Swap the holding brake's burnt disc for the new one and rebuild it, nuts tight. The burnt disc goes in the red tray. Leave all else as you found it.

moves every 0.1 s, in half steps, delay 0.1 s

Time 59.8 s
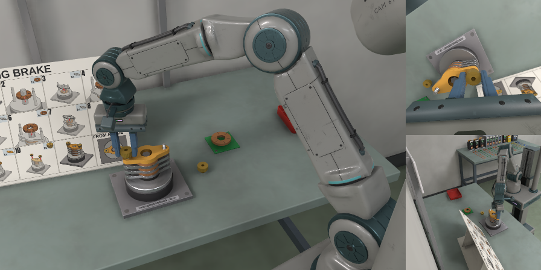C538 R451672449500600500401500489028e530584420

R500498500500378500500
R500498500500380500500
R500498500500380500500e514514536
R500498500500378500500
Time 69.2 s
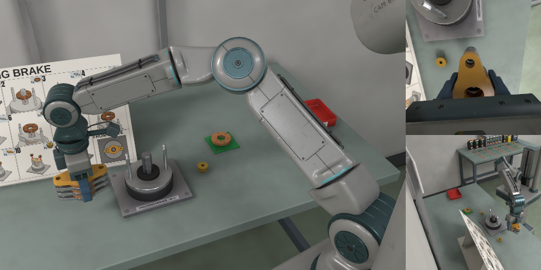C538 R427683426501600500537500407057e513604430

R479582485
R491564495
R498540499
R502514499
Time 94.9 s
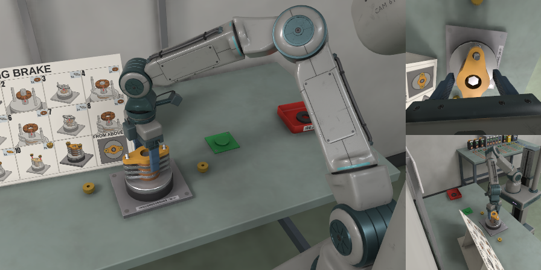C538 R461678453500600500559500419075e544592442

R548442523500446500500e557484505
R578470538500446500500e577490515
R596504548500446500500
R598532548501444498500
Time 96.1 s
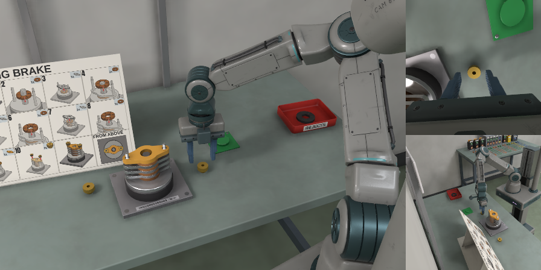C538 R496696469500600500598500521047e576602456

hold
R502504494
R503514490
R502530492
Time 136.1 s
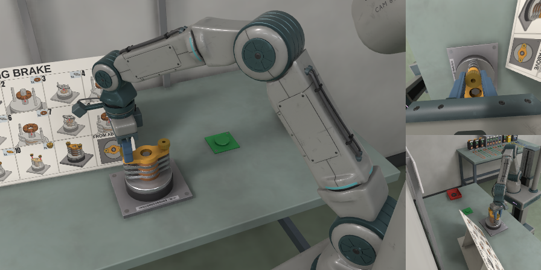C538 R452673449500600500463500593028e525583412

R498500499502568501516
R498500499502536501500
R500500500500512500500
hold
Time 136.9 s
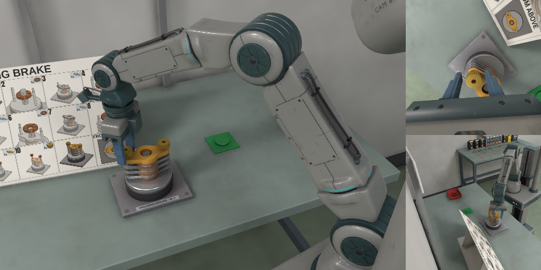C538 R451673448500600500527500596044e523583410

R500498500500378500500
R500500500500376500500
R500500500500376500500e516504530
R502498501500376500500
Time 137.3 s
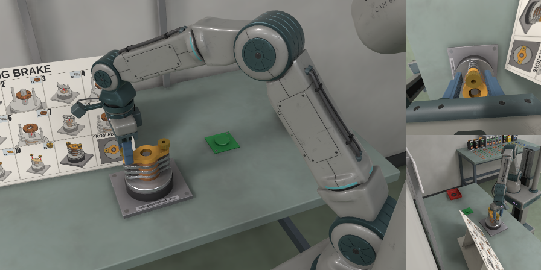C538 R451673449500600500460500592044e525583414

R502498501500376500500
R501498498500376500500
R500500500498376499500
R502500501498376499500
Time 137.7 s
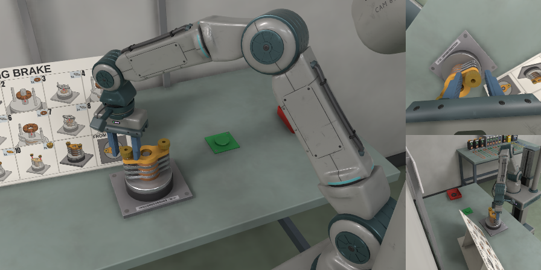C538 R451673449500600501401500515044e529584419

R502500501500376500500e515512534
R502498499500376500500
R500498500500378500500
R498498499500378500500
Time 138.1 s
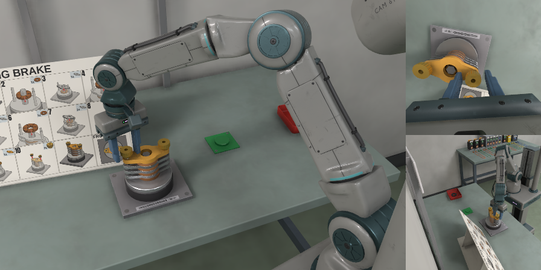C538 R451673449500600500427500432044e532586426

R500498500500376500500
R502498501500376500500e514518536
R499498502500376500500
R499500502500376500500
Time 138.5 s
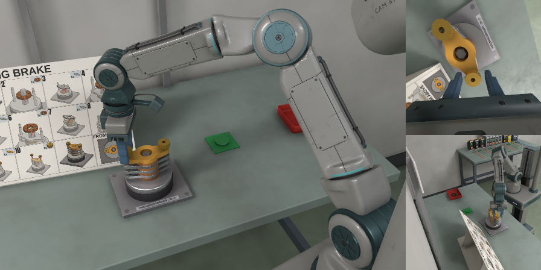C538 R450672448500600500496500400044e534589432

R500500500500376500500
R500500500500376500500e510526536
R500500500500376500500
R500500500500376500500
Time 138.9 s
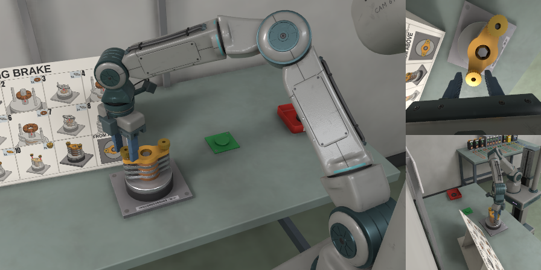C538 R451672448500600500583500444044e536594439

R501498498500376500500e507530531
R500498500500376500500
R499498502500378500500
R500498500500378500500e505534531
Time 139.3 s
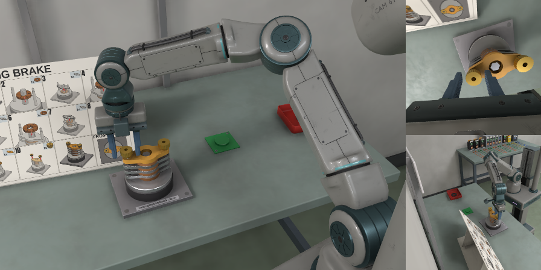C538 R451672448500600500595500530044e538600446

R500498500500376500500
R500500500500380500500
R500500500500404500500
R502500499500432500460e504522516
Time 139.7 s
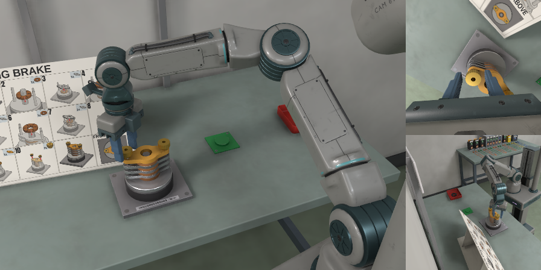C538 R451671448500600500537500593044e538607452

R500500500500464500460
R500500500500488500461
R500500500
hold
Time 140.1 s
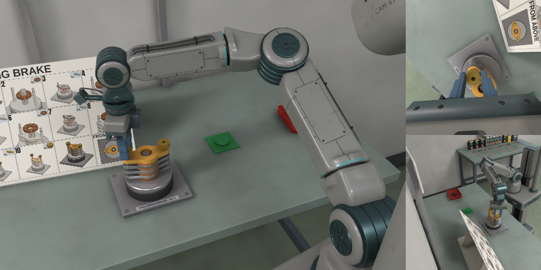C538 R452671448500600500507500600028e539610454

R500500500500498500500
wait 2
R500500500500548500500
R500500500500598500500
R500500500500622500500e499466477
R498500499500624500500
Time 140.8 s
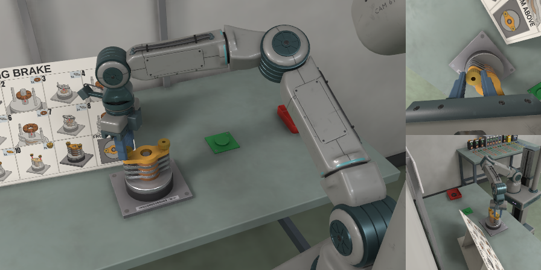C538 R452671448500600500529500596028e539607452

R498500499500624500500
R498500499502624501500e497468470
R498500499502624501500
R500500500500624500500
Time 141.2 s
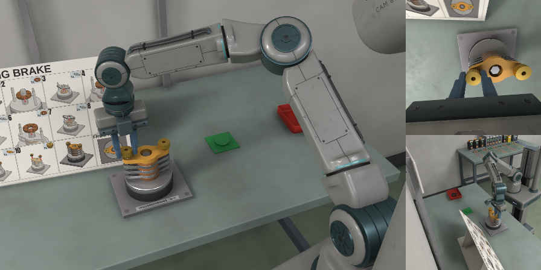C538 R451672448500600500596500527028e538600446

R500500500500624500500
R500500500500624500500e491476468
R498500501500624500500
R498500501500624500500
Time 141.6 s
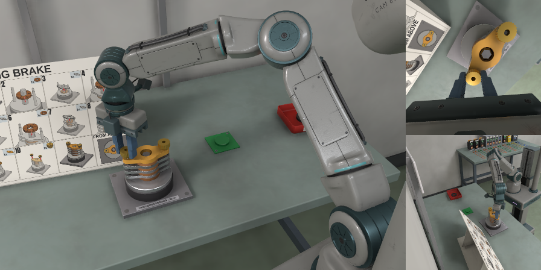C538 R451672448500600500587500451028e536594439

R498500501500624500500
R499500502500624500500e488482469
R499500502500624500500
R499500502500624500500
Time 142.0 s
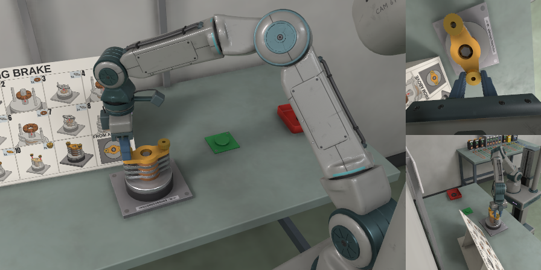C538 R450672448500600500515500401028e534589432

R498500501500624500500
R498500501500624500500e487488473
R498500499500624500500
R498500499500624500500
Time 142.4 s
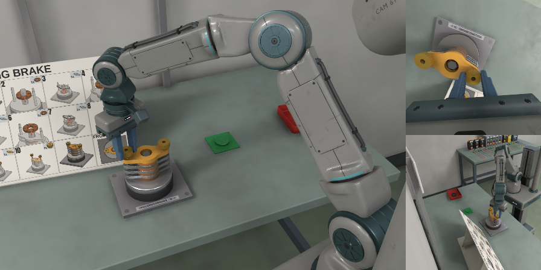C538 R451672449500600500424500434028e531586425

R498500501500624500500
R498500501500624500500
R498500501500624500500e488496478
R498502501502624501500
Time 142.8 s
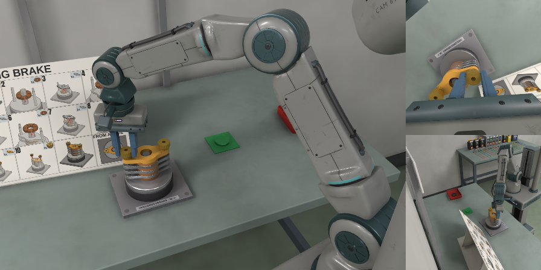C538 R451672449500600500402500518028e529584419

R498500501502624501500
R498500499500624500500
R498500499500624500500
R498500499500618500500
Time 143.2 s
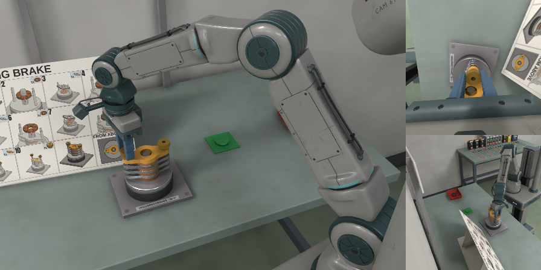C538 R452672449500600500453500588028e526583414

R498500499500596500500
R498500499500568500516
R498500499500536500500e499500498
hold
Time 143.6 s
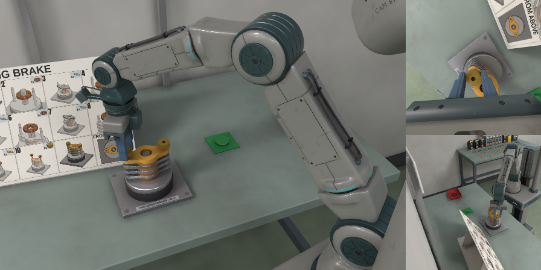C538 R452672448500600500521500598042e524583409

R502500501
hold
hold
hold
R502500501500450500500
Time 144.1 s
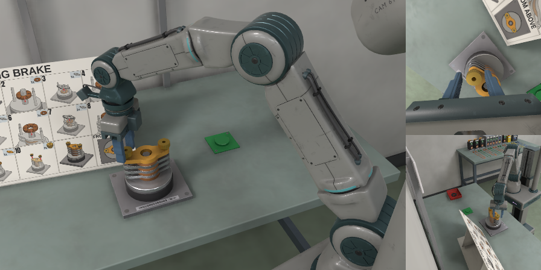C538 R451672448500600500526500596044e524583410

R502500501500400500500
R501500502500378500500
R500500500500378500500
R499500498500376500500e514504529
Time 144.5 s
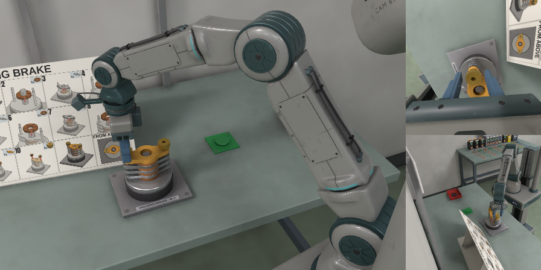C538 R452672449500600500471500596044e526583412

R501502498500376500500
R501502502500376500500
R501500502500376500500
R502498501500376500500
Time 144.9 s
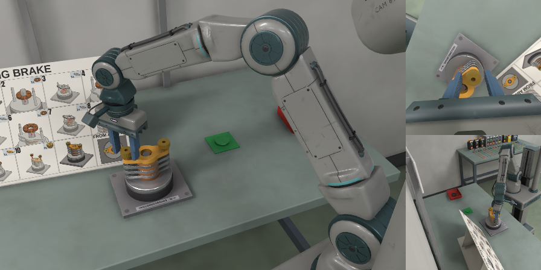C538 R451672449500600500407500537044e528584418

R502500501500376500500
R500500500500376500500e513512533
R500500500501376498500
R500500500501376498500
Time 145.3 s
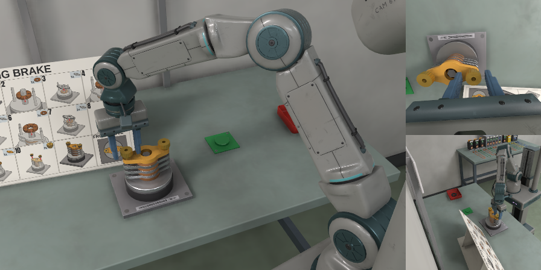C538 R451672449500600500414500450044e531585424

R501500498500376500500
R500498500498378499500e514516536
R502500501500378500500
R500502500500376500500
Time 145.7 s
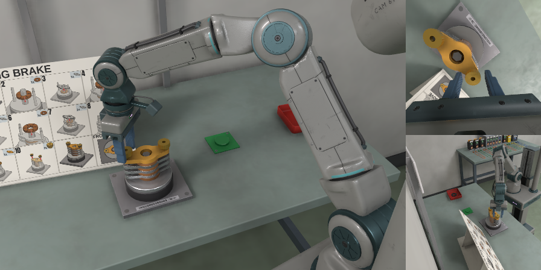C538 R450672449500600500485500401044e534588430

R499502498500376500500e511524534
R498500499500376500500
R499500502500376500500
R502498501500376500500
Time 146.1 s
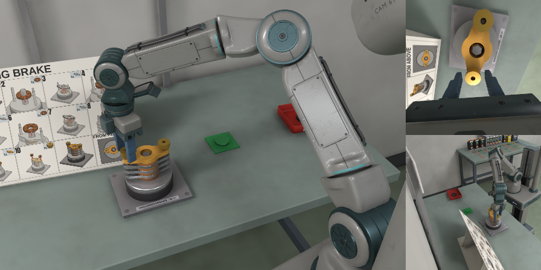C538 R450672448500600500559500420044e536593438

R500498500500376500500e508530536
R502500501500376500500
R500500500500376500500
R501500498500376500500e505532531
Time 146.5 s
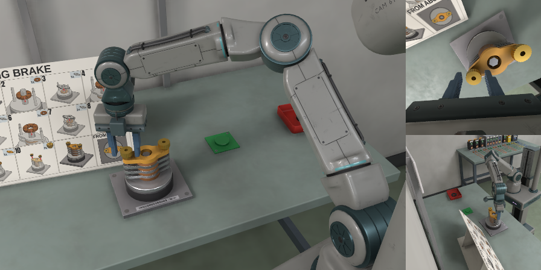C538 R451672448500600500600500508044e538599445

R500500500500378500500
R499502502500378500500
R500500500500380500500e500536527
R500500500500402500500
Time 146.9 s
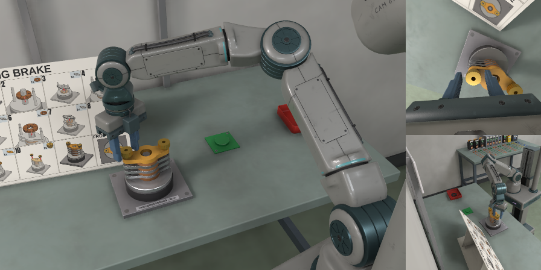C538 R452672448500600500556500583044e539605451

R502502501500432500460
R502500499500464500460
R501500498500488500470
R500500500
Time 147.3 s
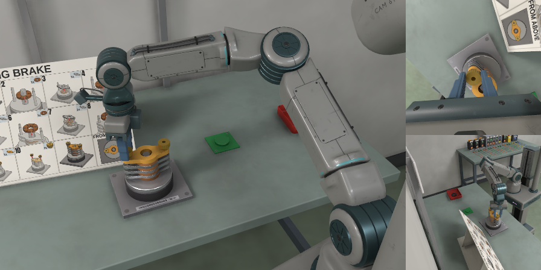C538 R452672448500600500508500600028e539610454

hold
hold
R500500500500550500500
R500500500500600500500e499474481
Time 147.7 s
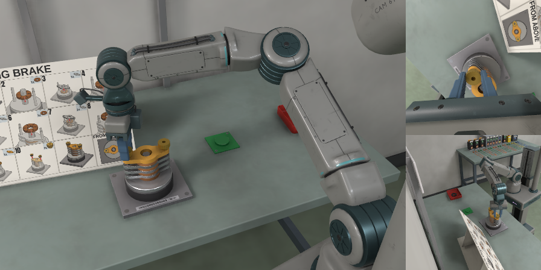C538 R452672448500600500509500600028e539610454

R500500500500622500500
R500500500500624500500
R500500500500624500500e495468474
R500500500500624500500
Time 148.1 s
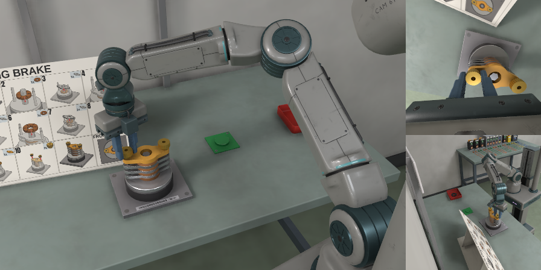C538 R452672448500600500582500557028e539603449

R500500500500624500500
R500500500500624500500
R500500500500624500500e492474471
R500500500500624500500
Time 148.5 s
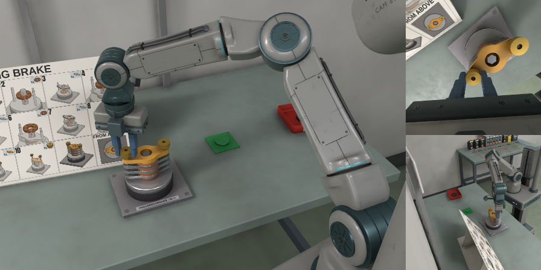C538 R451672448500600500598500482028e537596442

R500500500500624500500
R500500500500624500500
R500500500500624500500e489482467
R500500500500624500500
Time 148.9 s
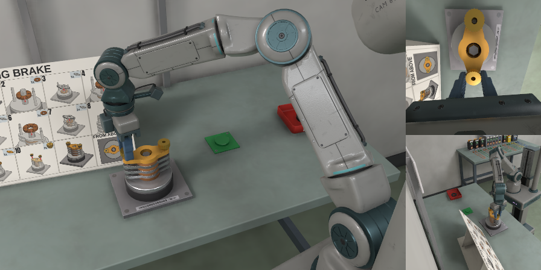C538 R450672448500600500537500407028e535591435

R500500500500624500500
R500500500500624500500
R501502498500624500500
R501502498500624500500e489488474
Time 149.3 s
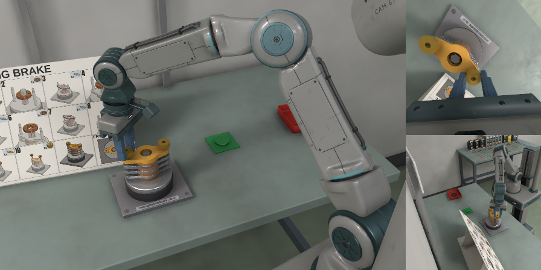C538 R450672449500600500450500413028e533588428

R501502498500624500500
R501500498500624500500
R501500498500624500500
R500500500500624500500
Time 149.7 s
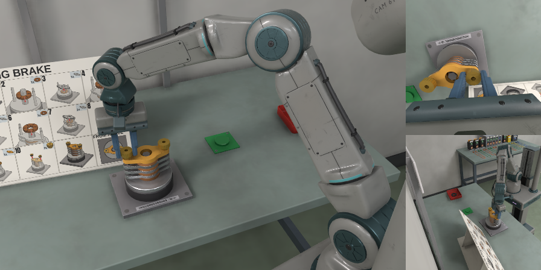C538 R451672449500600500401500485028e530585422

R500500500500622500500
R500500500500622500500e487496480
R498502499500624500500
R498502499500624500500
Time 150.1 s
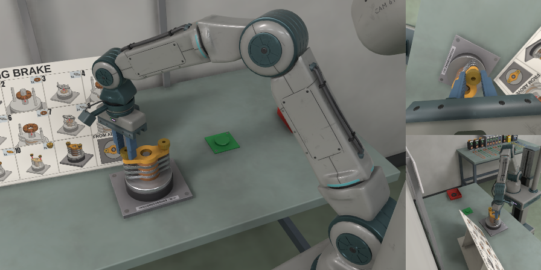C538 R452672449500600500426500567028e528584416

R500500500500624500500
R500500500500620500500
R500500500500598500500
R500502500500568500516
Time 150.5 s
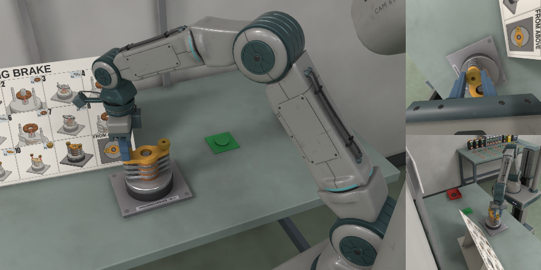C538 R452672448500600500504500600028e525583411

R500502500500536500500
hold
R500500500
hold
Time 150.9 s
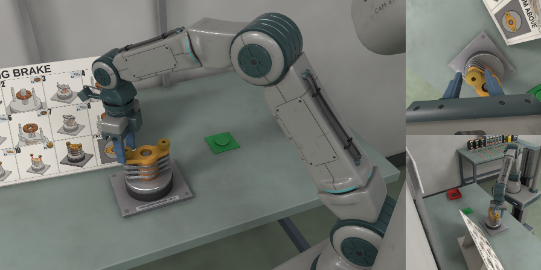C538 R452672448500600500527500596044e524583409

hold
R500500500500450500500
R502500501500400500500e515500525
R502500501500378500500
R501500502500376500500
